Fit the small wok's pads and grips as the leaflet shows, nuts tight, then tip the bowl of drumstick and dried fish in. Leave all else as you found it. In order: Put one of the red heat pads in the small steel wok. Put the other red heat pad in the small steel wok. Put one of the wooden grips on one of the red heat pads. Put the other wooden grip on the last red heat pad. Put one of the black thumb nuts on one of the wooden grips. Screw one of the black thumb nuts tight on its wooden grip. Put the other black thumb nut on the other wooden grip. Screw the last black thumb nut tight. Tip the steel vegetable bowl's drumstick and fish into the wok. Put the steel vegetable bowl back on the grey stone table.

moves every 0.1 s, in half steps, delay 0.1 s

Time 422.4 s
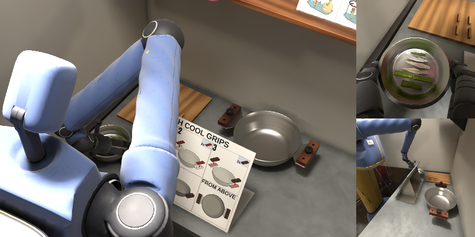C547 R429879572519576562595501469152t500403674i515593676m485593677e485737546

Rt500496497i500506497m500504497
Rt500492495i500509495m500508495
Rt500494497i500505497
Rt500498499i500502499m500504498
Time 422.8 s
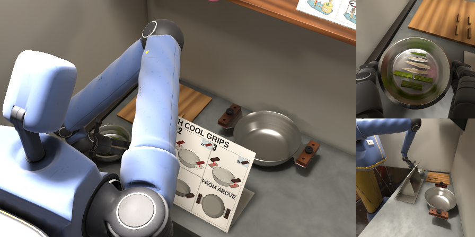C547 R429879572520576562595500469152t500397670i515601672m485600673e484737546

Rm500500499
R500498500t500502501
R500498504m500499500
R503500510
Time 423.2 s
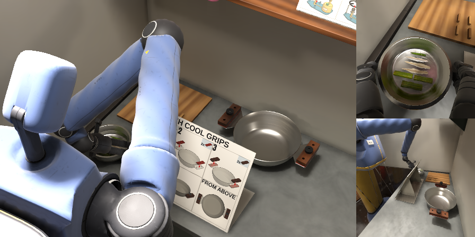C547 R429879573520576562595500469152t500397670i515601672m485601671e484737546

R503500510499500498500
R502498508
R500496509
R501498506
